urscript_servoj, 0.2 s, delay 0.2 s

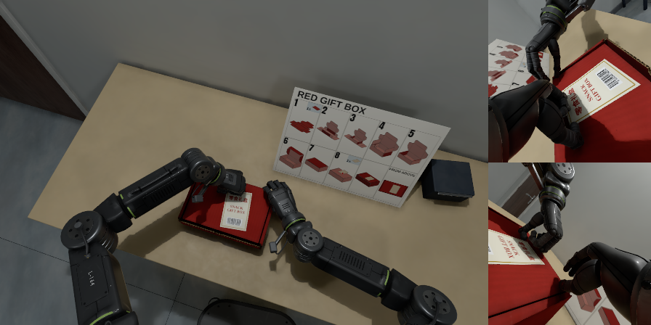R joints 50 34 -83 109 164 39 -103, 524 35 99, 49 36 -79, 64 47 61, 15, tips 13 25 105, 18 53 105, 3 53 105, -10 54 102, -23 55 92. L joints 60 45 -71 92 93 -61 -46, 511 137 73, 0 4 -100, -13 99 4, 6, tips 13 -14 90, 16 -27 65, 5 -37 62, -8 -34 56, -18 -33 50. Torso joints 709. Base. Camera 220 43 1027, 38 8 -92, 21 -98 0
servoj([0.8755, 0.5880, -1.4431, 1.9000, 2.8564, 0.6799, -1.7954]) # right
rq_move(207) # right
set_thumb([0.013, 0.025, 0.105]) # right
set_index([0.018, 0.053, 0.105]) # right
set_middle([0.003, 0.053, 0.105]) # right
set_ring([-0.010, 0.054, 0.102]) # right
set_little([-0.023, 0.055, 0.092]) # right
servoj([1.0425, 0.7859, -1.2379, 1.5982, 1.6233, -1.0639, -0.8005]) # left
rq_move(237) # left
set_thumb([0.013, -0.014, 0.090]) # left
set_index([0.016, -0.027, 0.065]) # left
set_middle([0.005, -0.037, 0.062]) # left
set_ring([-0.008, -0.034, 0.056]) # left
set_little([-0.018, -0.033, 0.050]) # left
set_torso([0.709])
set_base([0.000, 0.000, 0.0000])

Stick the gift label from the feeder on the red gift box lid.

servoj([0.8415, 0.5740, -1.4391, 1.8545, 2.8063, 0.6480, -1.7716]) # right
set_thumb([0.012, 0.025, 0.105]) # right
set_ring([-0.010, 0.053, 0.102]) # right
set_little([-0.024, 0.055, 0.092]) # right
servoj([1.0390, 0.7814, -1.2377, 1.5858, 1.6279, -1.0628, -0.8111]) # left
rq_move(234) # left
set_thumb([0.013, -0.013, 0.091]) # left
set_index([0.017, -0.027, 0.066]) # left
set_middle([0.005, -0.037, 0.063]) # left
set_base([0.000, 0.000, 0.0001])
